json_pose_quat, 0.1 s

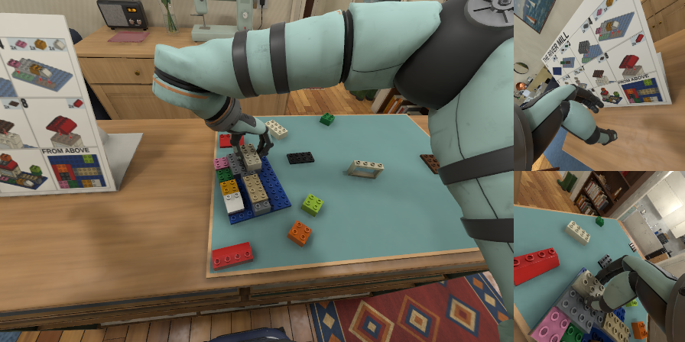R 541 -53 53, -3 -1 -100, 20 -98 0, 29, tips 12 19 104, 17 60 106, 4 60 105. L 437 321 151, 0 0 -100, -77 -64 0, 44, tips 12 -11 104, 18 -67 105, 3 -67 105. Base. Head -9 32. Camera 250 -12 347, 63 -13 -77, -14 -99 5
{"right": {"position": [0.541, -0.053, 0.053], "rotation": [0.001, 0.995, 0.099, -0.017], "gripper": 0.029, "thumb": [0.012, 0.019, 0.104], "index": [0.017, 0.060, 0.106], "middle": [0.004, 0.060, 0.105]}, "left": {"position": [0.437, 0.321, 0.151], "rotation": [0.002, 0.905, -0.425, 0.000], "gripper": 0.044, "thumb": [0.012, -0.011, 0.104], "index": [0.018, -0.067, 0.105], "middle": [0.003, -0.067, 0.105]}, "base": [0.000, 0.000, 0.000], "head": [-0.149, 0.551]}

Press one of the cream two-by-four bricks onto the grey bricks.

{"right": {"position": [0.540, -0.052, 0.055], "rotation": [0.000, 0.995, 0.099, -0.017], "gripper": 0.031, "thumb": [0.012, 0.018, 0.104], "index": [0.017, 0.062, 0.106], "middle": [0.004, 0.061, 0.105]}, "left": {"rotation": [0.001, 0.905, -0.425, 0.001], "index": [0.018, -0.068, 0.105]}}
